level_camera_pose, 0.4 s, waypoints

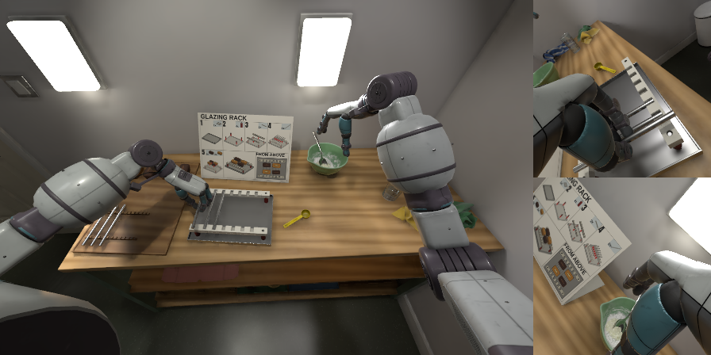R 239 444 599, 0 100 0, -43 0 90, 119, tips 21 -14 152, 30 130 154, 6 130 155. L -251 621 440, -1 100 -1, -100 -1 5, 4, tips 22 -46 153, 34 -70 154, 9 -70 155. Base. Camera 726, 0 73 68, 100 0 0
R560611400500600500457500590119t500500500i500500500m500500500 L437655360499600499400499505004t500500500i500500500m500500500 B500500500

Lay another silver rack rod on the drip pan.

L461655362500600500400500506000t502479492i498510496m499510495
